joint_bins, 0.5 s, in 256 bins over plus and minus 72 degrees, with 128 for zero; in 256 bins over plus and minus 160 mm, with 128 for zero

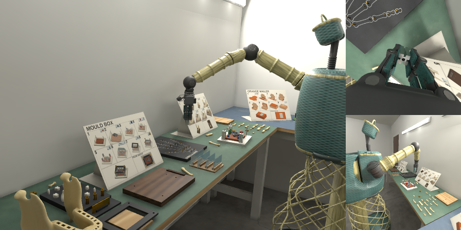R joints 121 2 39 74 -39 -60 14, 869 53 1028, 0 0 -100, 48 -88 0, 23. Torso joints 684. Base. Camera 244 1921 1487, 36 -91 -22, -93 -37 4

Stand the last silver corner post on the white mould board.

150 133 113 165 137 149 183 0 128 128 128 128
